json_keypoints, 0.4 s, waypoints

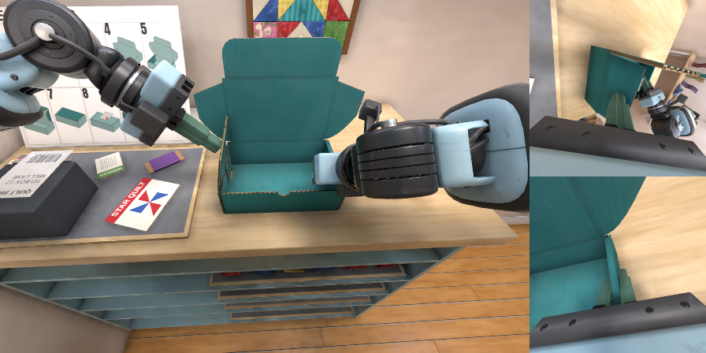R 535 -153 879, 69 -1 -73, -1 -100 1, 9. L 521 69 968, -1 -71 -71, 0 -71 71, 0. Base. Head -3 46. Camera 233 -4 1180, 70 -4 -72, -5 -100 0
{"right": {"points": [452.2, -152.4, 966.1, 534.9, -139.0, 878.9, 534.7, -168.0, 879.0]}, "left": {"points": [521.6, 153.6, 1052.7, 520.8, 61.6, 975.0, 520.9, 75.7, 960.8]}, "base": [0.0, 0.0, 0.000], "head": [-0.051, 0.800]}

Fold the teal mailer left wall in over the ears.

{"right": {"points": [451.6, -152.7, 963.7, 535.0, -143.7, 877.4, 534.9, -163.7, 877.5]}, "left": {"points": [523.4, 145.1, 1050.6, 522.6, 40.0, 986.1, 522.7, 80.2, 945.7]}, "base": [0.0, -0.1, 0.000]}
